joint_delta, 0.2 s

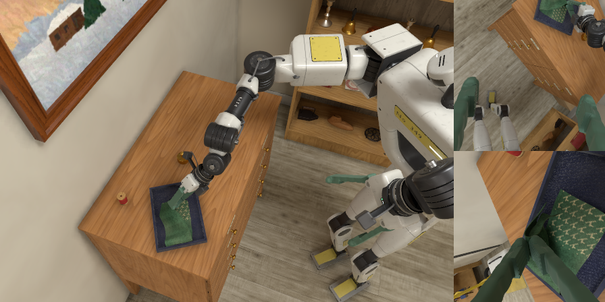R joints 109 26 -97 71 -54 -30 20, 816 -252 125, 64 -7 -77, -74 -34 -58, 2. L joints 163 34 -100 97 -72 44 165, 513 140 536, 18 -42 -89, -9 -91 41, 124. Torso joints 511. Camera 894 368 1242, -24 -54 -81, -91 41 0

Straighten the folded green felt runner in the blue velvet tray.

R499500500500501500500499 L500501500500500500500500
